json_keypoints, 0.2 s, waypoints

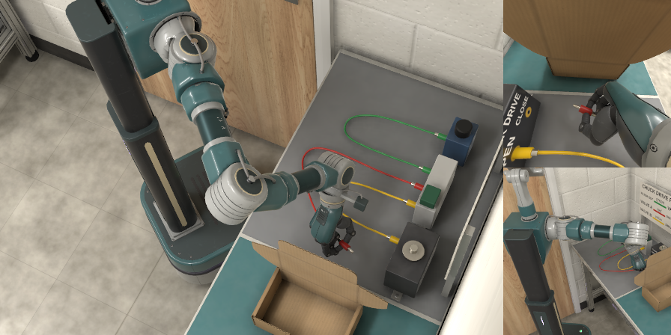R 204 -574 52, 31 -33 -89, -94 -25 -23, 1, tips 19 35 105, 18 57 107, 6 45 62, -10 43 56, -22 42 50. Base. Camera -146 -1154 1845, 13 44 -89, 88 -46 -10
{"arm": {"points": [167.4, -533.7, 159.3, 214.4, -570.8, 54.7, 194.4, -576.2, 49.8], "thumb": [18.8, 34.9, 105.2], "index": [18.5, 57.4, 107.4], "middle": [6.5, 45.0, 62.4], "ring": [-10.0, 43.1, 55.7], "little": [-21.9, 41.7, 50.5]}, "base": [0.0, 0.0, 0.000]}

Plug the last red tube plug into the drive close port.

{"arm": {"points": [180.3, -580.2, 155.4, 237.7, -603.1, 52.1, 220.9, -612.6, 46.8], "thumb": [21.7, 56.4, 91.6], "index": [23.7, 35.4, 91.7], "middle": [6.5, 45.1, 62.4], "ring": [-9.9, 42.7, 55.7], "little": [-21.2, 40.9, 51.1]}, "base": [0.1, -0.2, 0.000]}
